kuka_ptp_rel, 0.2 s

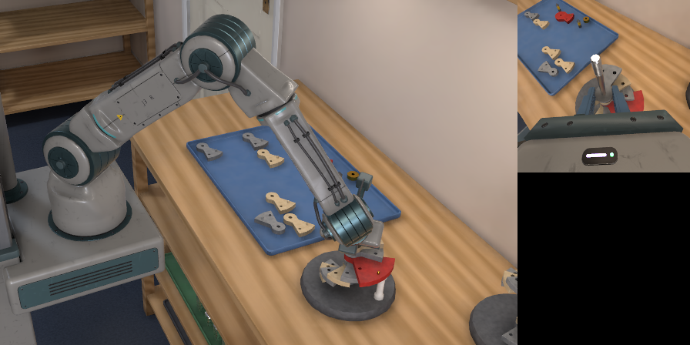R joints 51 43 3 102 55 55 45, 514 -277 139, 49 51 -71, 72 -70 0, 30. Torso joints 555. Base. Camera -186 -1152 1024, 40 73 -56, 89 -46 3

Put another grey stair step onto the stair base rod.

PTP_REL {A1 0.05, A2 0.45, A3 0.06, A4 -0.03, A5 0.17, A6 -0.27, A7 -0.40}
GRIP(21.2)
